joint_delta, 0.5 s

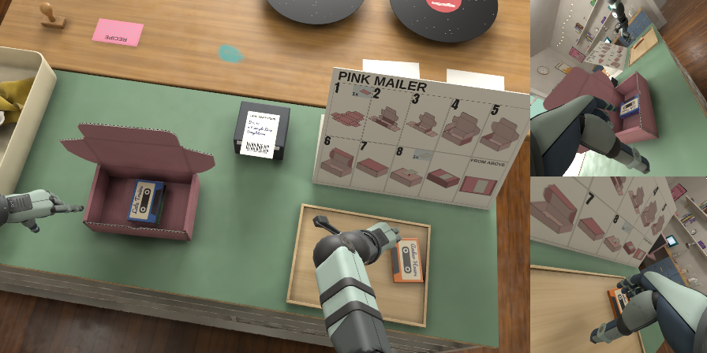R joints 149 40 7 99 53 2 7, 495 -486 88, 0 0 -100, 53 -85 0, 76, tips 12 -5 105, 18 83 105, 3 83 105, -11 83 102. L joints 139 42 30 101 6 -32 -78, 527 157 139, 8 -16 -98, -40 90 -18, 61, tips 13 11 103, 13 -89 104, 5 -37 62, -8 -33 56. Torso joints 618. Base. Camera 224 -263 1100, 38 0 -92, 1 -100 1

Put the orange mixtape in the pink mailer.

R410502481350543440582499t500500500i500500500m500500500r500501500 L500500500500500500500499t500499500i500500500m500500500r500500500 B500500500
